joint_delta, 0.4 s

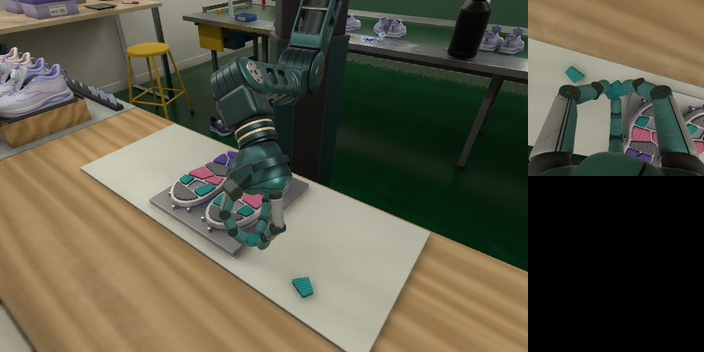R joints 39 33 77 37 -79 114, 559 -295 905, 20 -13 -97, -89 -45 -12, 23, tips 0 -20 152, 17 10 152, -18 10 153. Torso joints 695. Base. Camera 934 -347 1300, -79 15 -59, 19 98 -1

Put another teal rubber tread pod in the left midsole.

R558422656536294027485t500505498i494497497m507495497 B500500500
